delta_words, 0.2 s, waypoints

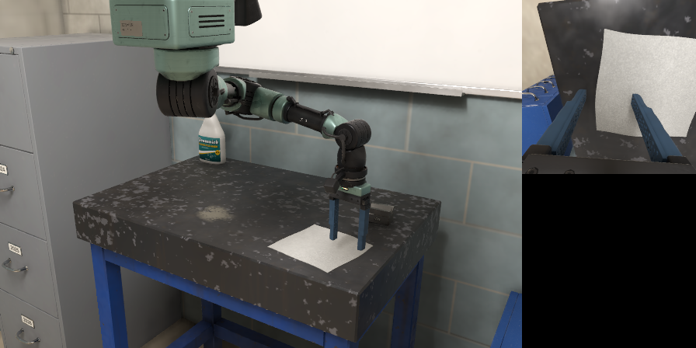R 193 508 1037, 0 100 0, -72 0 69, 64. Camera 552, 0 32 95, 100 0 0

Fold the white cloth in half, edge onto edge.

R down 11
